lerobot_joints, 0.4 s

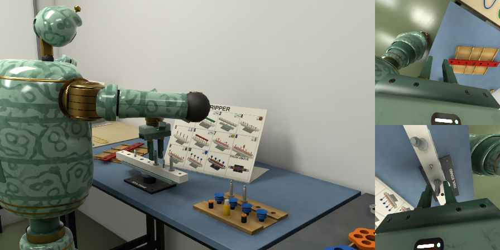R joints 90 36 -93 118 -131 105 -33, 392 -121 123, 0 -1 -100, -99 13 0, 28. L joints 93 88 -74 140 142 -122 15, 289 342 228, -1 0 -100, 99 17 -1, 26. Torso joints 357. Base. Camera -521 -1283 586, 66 72 -23, 73 -68 -1
{"right_j1.pos": 89.7, "right_j2.pos": 35.7, "right_j3.pos": -93.5, "right_j4.pos": 118.1, "right_j5.pos": -131.1, "right_j6.pos": 104.6, "right_j7.pos": -32.6, "right_grip.pos": 26, "left_j1.pos": 92.6, "left_j2.pos": 88.0, "left_j3.pos": -74.3, "left_j4.pos": 140.5, "left_j5.pos": 141.7, "left_j6.pos": -121.6, "left_j7.pos": 14.9, "left_grip.pos": 23, "t1.pos": 356.6, "forward.pos": 0.0, "left.pos": 0.0, "turn_left.pos": 0.0}

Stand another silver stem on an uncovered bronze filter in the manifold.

{"right_j1.pos": 91.7, "right_j2.pos": 36.0, "right_j3.pos": -92.5, "right_j4.pos": 118.9, "right_j5.pos": -129.4, "right_j6.pos": 106.3, "right_j7.pos": -33.0, "right_grip.pos": 25, "left_j1.pos": 92.6, "left_j2.pos": 88.1, "left_j3.pos": -74.3, "left_j4.pos": 140.5, "left_j5.pos": 141.7, "left_j6.pos": -121.6, "left_j7.pos": 14.8, "left_grip.pos": 23, "t1.pos": 356.7, "forward.pos": 0.0, "left.pos": -0.2, "turn_left.pos": 0.0}
